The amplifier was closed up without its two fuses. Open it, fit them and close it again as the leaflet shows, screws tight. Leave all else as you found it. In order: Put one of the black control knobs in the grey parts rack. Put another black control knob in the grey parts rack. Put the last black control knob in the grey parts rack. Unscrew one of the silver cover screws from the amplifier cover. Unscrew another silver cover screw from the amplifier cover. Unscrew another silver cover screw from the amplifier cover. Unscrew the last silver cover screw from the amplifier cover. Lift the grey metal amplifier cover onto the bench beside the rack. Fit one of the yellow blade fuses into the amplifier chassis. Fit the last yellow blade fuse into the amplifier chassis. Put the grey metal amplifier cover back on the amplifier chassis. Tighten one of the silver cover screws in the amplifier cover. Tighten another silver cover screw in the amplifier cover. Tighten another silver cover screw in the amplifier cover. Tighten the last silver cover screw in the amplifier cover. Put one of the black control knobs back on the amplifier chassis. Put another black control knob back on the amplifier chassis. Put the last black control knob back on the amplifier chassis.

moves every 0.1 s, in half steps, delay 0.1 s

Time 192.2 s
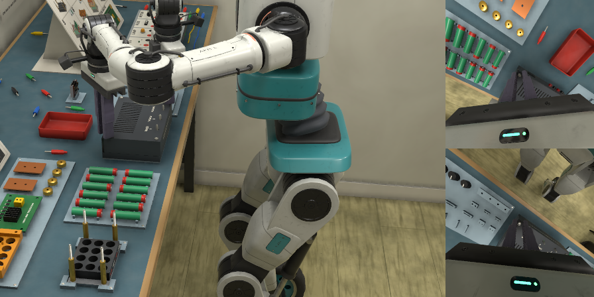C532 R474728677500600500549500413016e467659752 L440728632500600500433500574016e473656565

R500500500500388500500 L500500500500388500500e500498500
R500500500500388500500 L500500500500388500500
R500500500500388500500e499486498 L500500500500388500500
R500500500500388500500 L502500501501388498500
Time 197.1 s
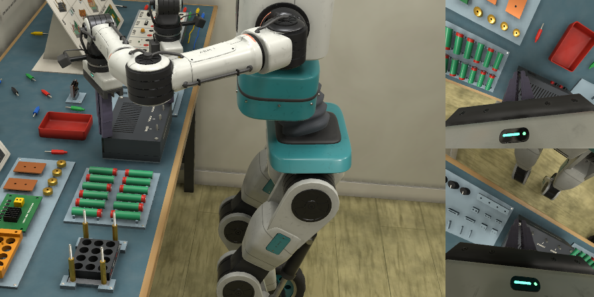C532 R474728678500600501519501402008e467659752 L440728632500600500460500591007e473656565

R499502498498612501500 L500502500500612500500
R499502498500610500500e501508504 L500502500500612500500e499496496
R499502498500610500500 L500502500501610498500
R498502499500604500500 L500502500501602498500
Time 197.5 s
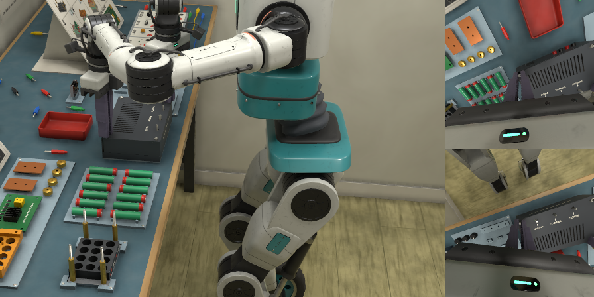C532 R474728678500600501438501421008e467661752 L440728632500600499543501590007e473655565

R498502499498564501500 L500502500500564500500
R498502499498522501500 L500502500502522501500
hold
hold
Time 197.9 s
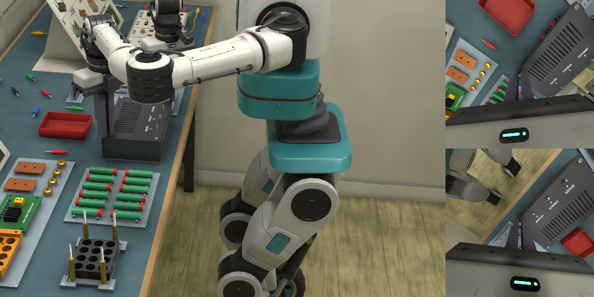C532 R474728678500600500412500452008e467663752 L440728632500600500574500567007e473655565

R500502500500502500514 L500502500500502500514
R500502500500504500509 L500502500500504500509
R498502499500496500500 L500502500500498500500
R498502499500482500500 L500502500500484500500
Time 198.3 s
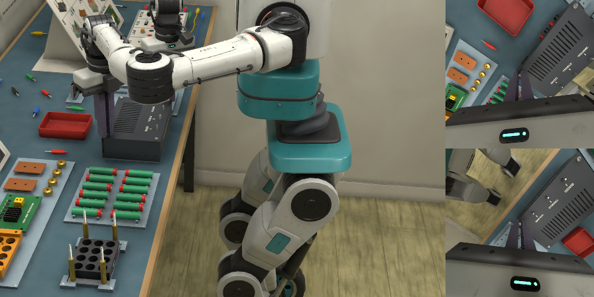C532 R474728678500600500412500453008e467663753 L440728632500600500575500566015e473655565

R498502499500444500500e499490498 L500500500500444500500e499494502
R500502500500406500500 L500498500500406500500
R502500501500390500500 L500498500500392500500
R502500501500388500500 L498500499500388500500
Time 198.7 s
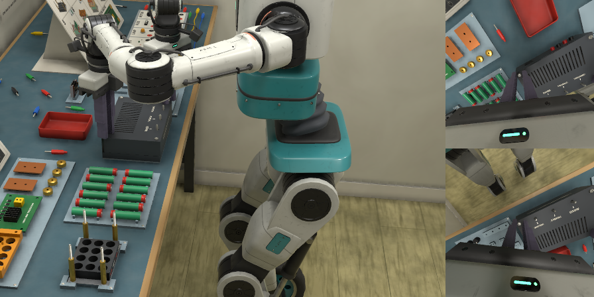C532 R474728677500600500446500416017e467661752 L440728632500600500534500594016e473655565

R500500500500388500500 L498500499500388500500e500500500
R498500499500388500500 L500502500500388500500
R498500499500388500500e498486499 L500500500500388500500
R500500500500388500500 L500500500500388500500e500502500
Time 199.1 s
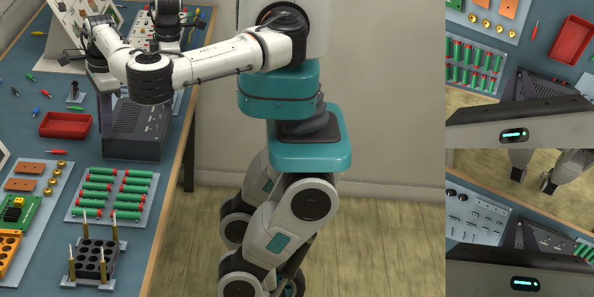C532 R474728677500600500529500404017e467660752 L440728632500600500450500587016e473656565

R502500501500388500500 L502500501500388500500
R500500500500388500500 L502500501500388500500e500500500
R500500500500388500500 L500500500501388498500
R500500500500388500500 L498500499501388498500
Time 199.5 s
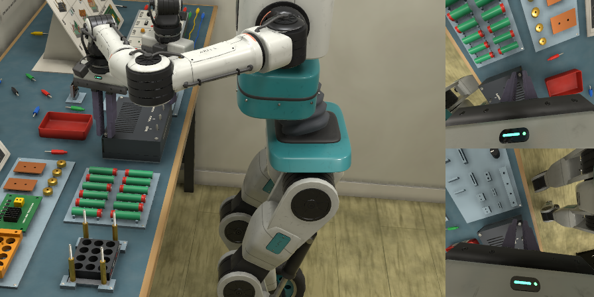C532 R474728677500600500592500460017e467658752 L440728632500600500402500519016e473656565

R500500500500388500500 L500502500500388500500e500502500
R500500500499388502500 L500500500500388500500
R500500500499388502500 L500498500500388500500
R500500500500388500500e498488499 L500500500500388500500e499498502
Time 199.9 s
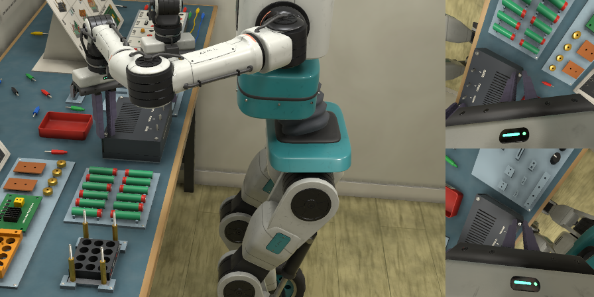C532 R474728677500600500590500544017e466657752 L440728632500600501422500437016e473657565

R500500500500388500500 L500502500500388500500
R500500500500388500500 L500500500500388500500
R500500500500388500500 L500500500501388498500
R500500500500388500500 L500500500501388498500e500502500
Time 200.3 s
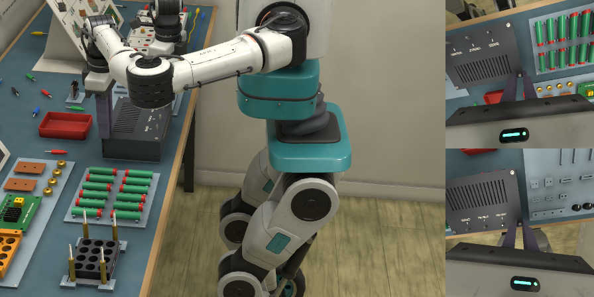C532 R474728677500600500525500597017e466655752 L440728632500600500497500400016e473658565

R500500500500388500500 L500500500500388500500
R500500500500388500500 L500500500500388500500
R500500500500388500500e500490500 L500500500500388500500e500500500
R500500500500388500500 L500500500500388500500
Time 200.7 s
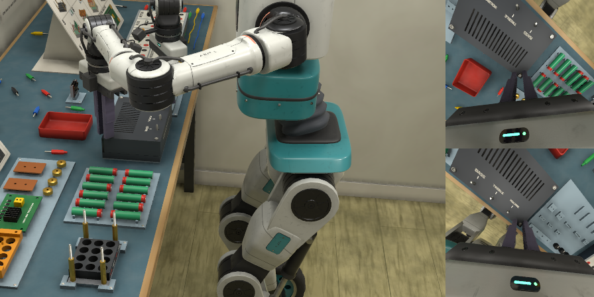C532 R474728677500600500443500582017e466654752 L440728632500600500574500433016e473659565

R500500500500388500500 L500500500500388500500
R500500500500396500500 L500500500500396500500
R500500500500436500500 L500500500500436500500
hold
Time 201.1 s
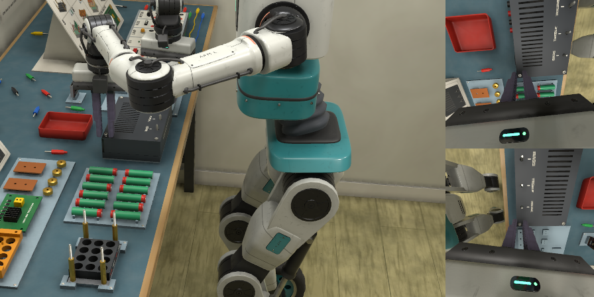C532 R474728678500600500402500517017e466653752 L440728632500600500600500505016e473660565

L500500500500498500500
hold
R500500500500500500484 L500500500500500500484
R500498500500502500500 L500500500500504500500
R500498500500506500500 L500500500500506500500
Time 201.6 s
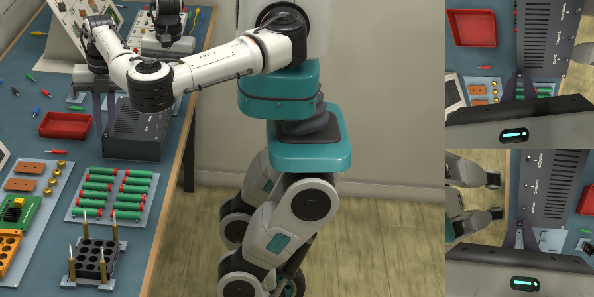C532 R474728678500600500401500514017e466653752 L440728632500600500600500509016e473660565

R500500500500508500500 L500500500500506500500
R500500500500514500500 L500500500500514500500e501494498
R500500500500552500500 L500500500500552500500
R500500500500592500500e499500502 L500500500500592500500
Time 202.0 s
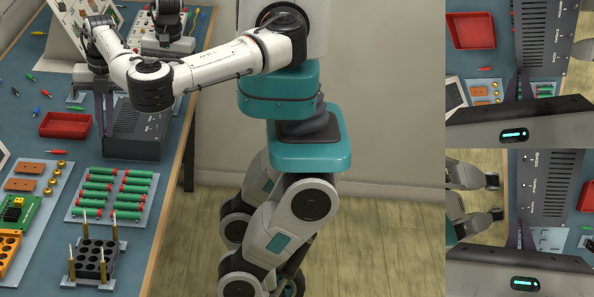C532 R474728678500600500402500521008e466653752 L440728632500600500600500502008e473659565

R500500500498608499500 L500500500500608500500
R500500500500610500500 L500500500500610500500e501494498
R500500500500612500500 L500500500500612500500
R501500498500612500500 L500500500500612500500
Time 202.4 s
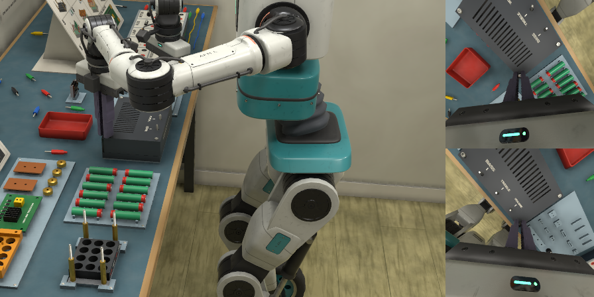C532 R474728678500600500444500583008e466654752 L440728632500600500573500432008e473659565

R501500498500610500500e501500498 L500500500500612500500e497492503
R501500498500610500500 L500500500500612500500
R501500498500612500500 L500500500500610500500
R501500498500612500500 L500500500500610500500
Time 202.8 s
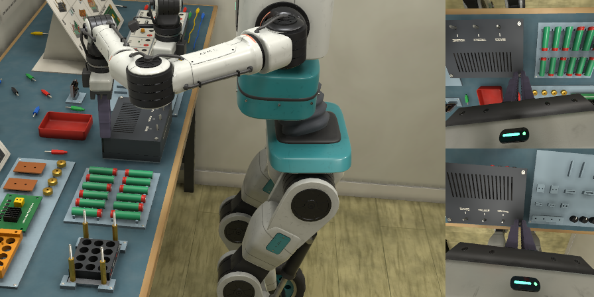C532 R474728678500600500526500597008e466654752 L440728632500600500495500400008e473658565

R501500498500612500500 L500500500500612500500e500496500
R501500498500612500500 L500500500500612500500
R501500498500612500500 L500500500500612500500
R501500498498610501500e499502502 L500500500500612500500e499494504
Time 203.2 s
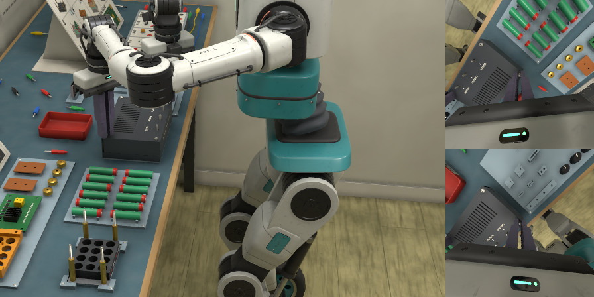C532 R474728678500600501585500552008e466656752 L440728632500600500429500430008e473657565

R501500498498610501500 L500500500500612500500
R501500498500612500500 L500500500500612500500
R501500498500612500500 L500500500500612500500e501494498
R501500498498612499500 L500502500500610500500
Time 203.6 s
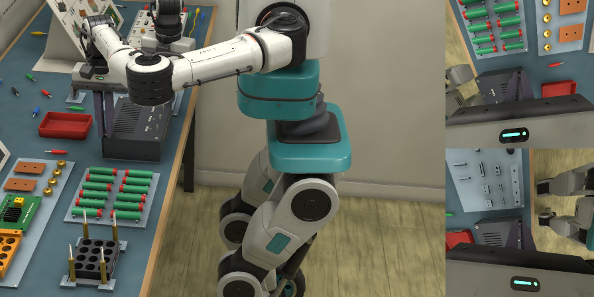C532 R474728678500600500591500460008e466657752 L440728632501600500402501519008e473657565

R501500498498612499500e501506502 L500502500500610500500
R501500498500610500500 L500502500502612501500
R501500498500610500500 L500502500502612501500
R501500498498612499500 L500502500500612500500e501494498
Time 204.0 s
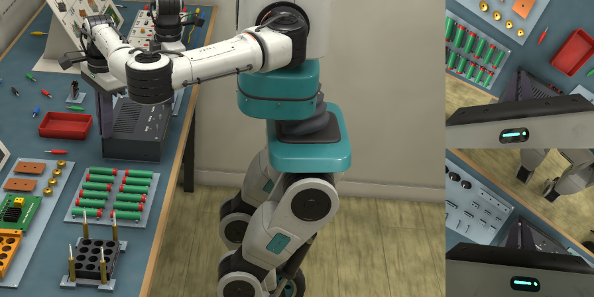C532 R474728678500600500539500408008e467659752 L440728632500600500441501581008e473656565

R501500498498612499500 L500502500500612500500
R501500498498612499500e501504502 L500502500500612500500
R500500500500612500500 L500502500500612500500
R500500500500604500500 L500502500502604501500
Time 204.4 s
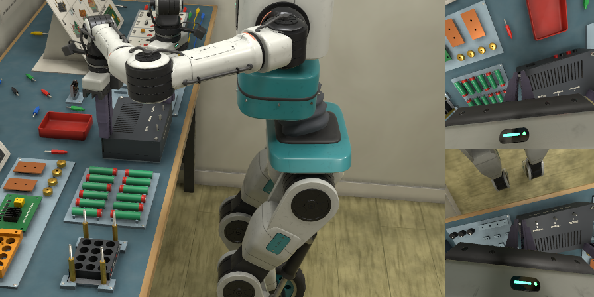C532 R474728678500600500446500416008e467661752 L440728632500600499533500594008e473655565

R500500500500564500500 L500502500502564501500
hold
hold
hold
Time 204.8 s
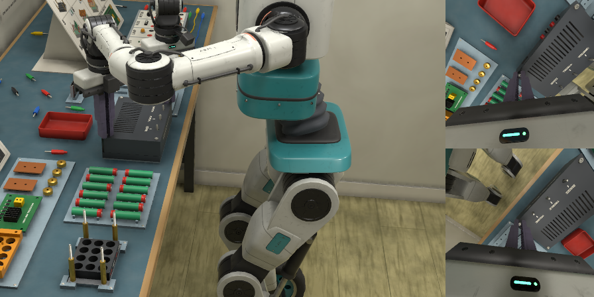C532 R474728678500600500413500451008e467662752 L440728632500600500575500566008e473655565

R500500500500504500515 L500502500500502500514
R500500500500504500508 L500502500500504500508
R500500500500498500500 L500502500500496500500
R500500500500484500500 L500502500500482500500
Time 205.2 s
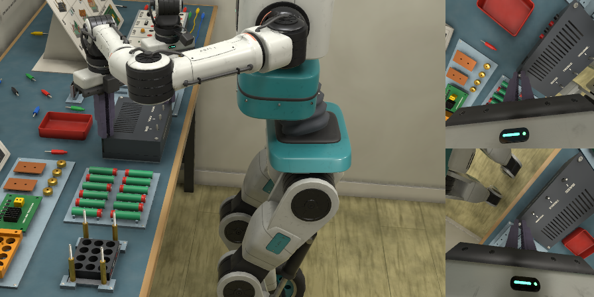C532 R474728678500600500412500453008e467662752 L440728632500600500576500565008e473656565

R500500500500444500500 L500500500500444500500e500496500
R500500500500406500500 L500498500500406500500
R500500500500392500500 L498500499500390500500
R500502500500388500500 L500502500500388500500e500502500
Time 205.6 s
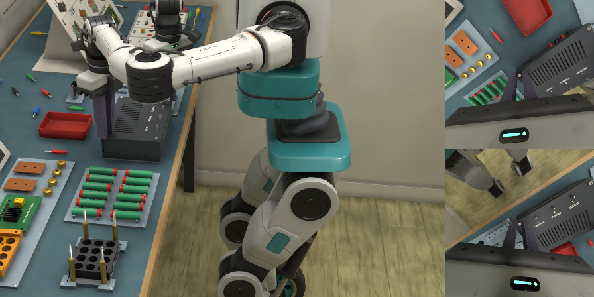C532 R474728677500600500438500422016e467661752 L440728632500600500544500590016e473655565

R500500500500388500500 L500500500500388500500
R500500500500388500500 L500498500500388500500
R500500500500388500500 L500500500500388500500e501498498
R500500500500388500500e499488498 L500502500500388500500
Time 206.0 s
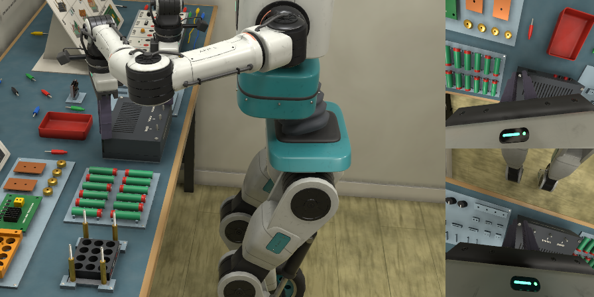C532 R474728677500600500519500402016e467660752 L440728632500600500460500592016e473656565

R500500500500388500500 L500500500500388500500
R500500500500388500500 L500498500500388500500
R500500500500388500500 L500500500501388498500
R498500499500388500500e499488498 L500502500501388498500e500500500
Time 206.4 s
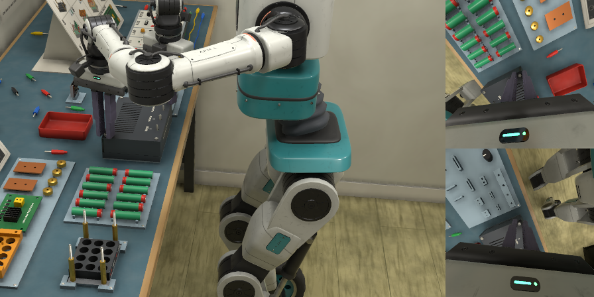C532 R474728677500600500587500450016e467658752 L440728632500600500404500529016e473656565

R498500499500388500500 L500500500500388500500
R500500500500388500500 L500500500500388500500
R500500500499388502500 L502500501500388500500
R500500500499388502500 L500500500498388499500e500502500
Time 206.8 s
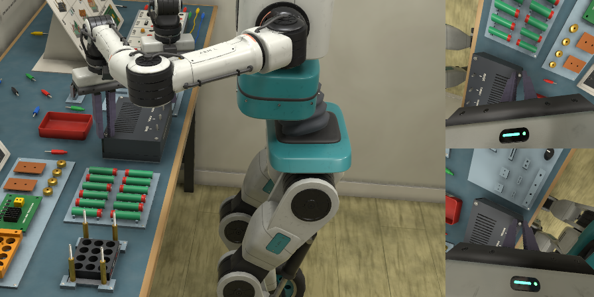C532 R474728677501600500594500534016e466656752 L440728632500600501416500446016e473657565

R499500502500388500500 L500500500500388500500
R500500500500388500500 L500500500500388500500
R500500500500388500500 L500500500501388498500e501498498
R500500500500388500500e499486498 L500500500500388500500
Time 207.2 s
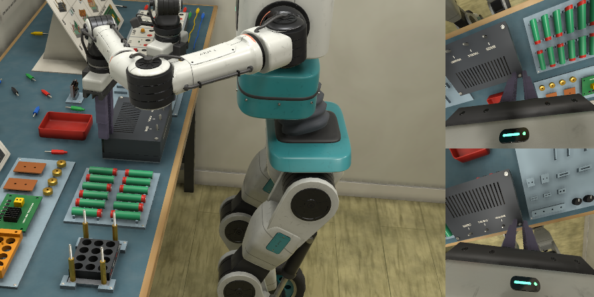C532 R474728677500600500536500593016e466655752 L440728632500600500486500401016e473658565

R500500500500388500500 L500500500500388500500
R500500500500388500500 L500500500500388500500
R500500500500388500500 L498500499500388500500
R500500500500388500500 L499500502500390500500
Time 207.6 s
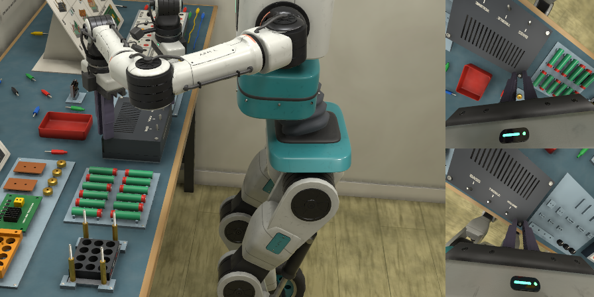C532 R474728678500600500462500592016e466653752 L440728632500600500558500418016e473658565

R500500500498388499500 L500500500500388500500e500502500
R500500500498396499500 L500500500500396500500
R500500500500436500500 L500500500500436500500
hold
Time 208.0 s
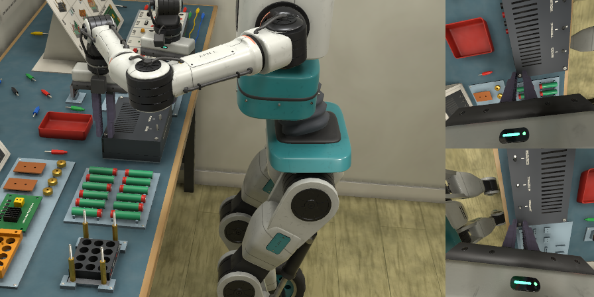C532 R474728678500600500403500523016e466653752 L440728632500600500600500499016e473660565

hold
L500500500500500500500
hold
R500500500500500500484 L500500500500500500484
R500498500500502500500 L502500501500504500500
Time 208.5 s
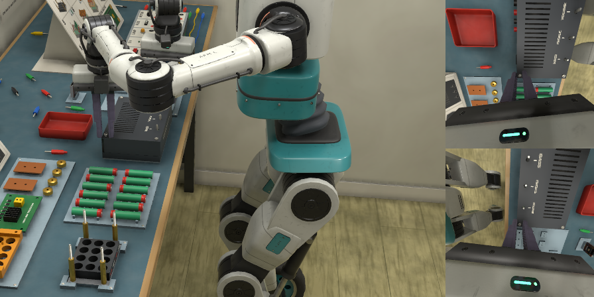C532 R474728677500600500401500514016e466653752 L440728632500600500600500509016e473660565

R500498500500506500500 L502500501500506500500
R500498500500508500500 L500500500500506500500
R500500500500514500500 L500500500500514500500
R500500500500552500500e500494500 L500500500500552500500
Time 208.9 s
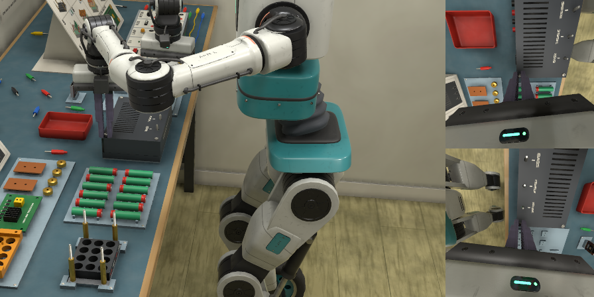C532 R474728677500600500402500518008e466653752 L440728632500600500600500505008e473660565

R500500500500592500500 L500500500500592500500
R500500500500608500500 L500500500500608500500e501490496
R500500500500610500500 L500500500500610500500
R502500501500610500500 L500500500500612500500
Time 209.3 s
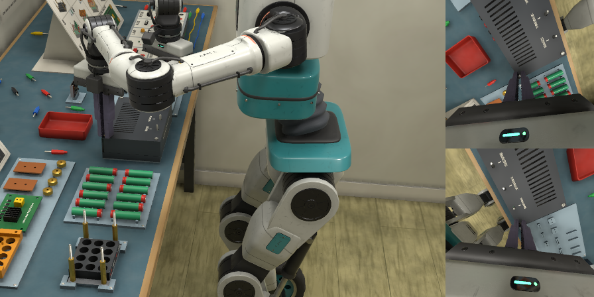C532 R474728678500600500421500562008e466653752 L440728632500600500591500458008e473659565

R502500501500612500500 L500500500500612500500
R502500501500612500500e500500500 L500500500500612500500e501494498
R502500501500612500500 L500500500500610500500
R502500499500610500500 L500500500500610500500
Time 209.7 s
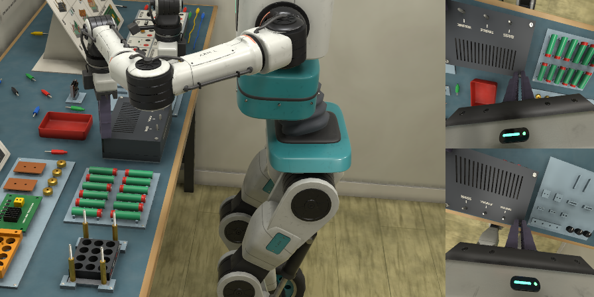C532 R474728678500600500506500600008e466654752 L440728632500600500517500401008e473658565

R501500498500610500500 L500500500500612500500
R501500498500612500500e500504500 L500500500500612500500e497492503
R501500498498612499500 L500500500500612500500
R501500498498612499500 L500500500500612500500
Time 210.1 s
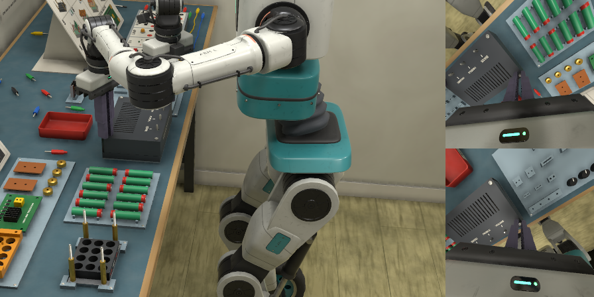C532 R474728678499600500572500569008e466655752 L440728632500600500445500416008e473657565

R501500498498612499500 L500500500500612500500
R501500498500610500500e500502500 L500500500500612500500e497494503
R501500498500610500500 L500500500500610500500
R501500498498612499500 L500500500500610500500
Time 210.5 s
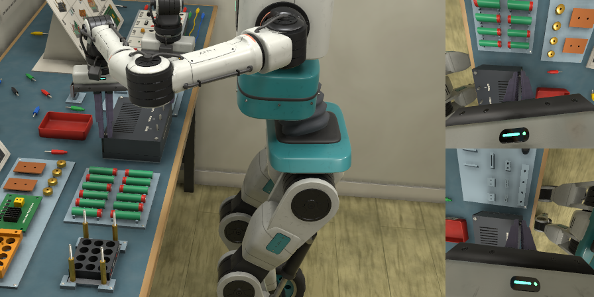C532 R474728678500600500598500480008e466657752 L440728632500600500400500498008e473657565

R501500498498612499500 L500500500500612500500
R499500498500612500500e500504500 L500500500502612501500e498492501
R499500498500612500500 L500500500502612501500
R499500498500612500500 L500500500500612500500
